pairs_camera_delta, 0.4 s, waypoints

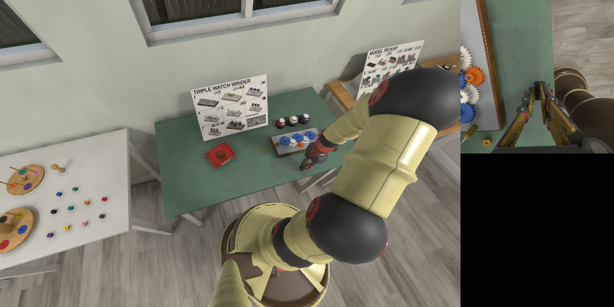R 400 67 925, 0 47 88, 24 86 -46, 12. Base. Camera 887, 0 -47 -88

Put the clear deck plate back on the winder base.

position x=+0 y=-40 z=-61 rotation rx=+0.1 ry=+0.0 rz=+0.0 grip=-4 | base forward=+0 left=+0 turn_left=+0.0
